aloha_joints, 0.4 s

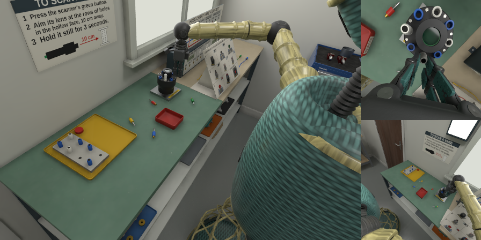R joints 114 70 64 106 97 85 17, 684 -461 150, 0 -1 -100, 31 -95 1, 15. Torso joints 618. Camera 214 503 743, 30 -69 -66, -87 -48 10
[1.996, 1.219, 1.124, 1.856, 1.689, 1.491, 0.289, 0.14, 0.618]

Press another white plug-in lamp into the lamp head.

[1.997, 1.218, 1.123, 1.856, 1.691, 1.494, 0.280, 0.27, 0.618]
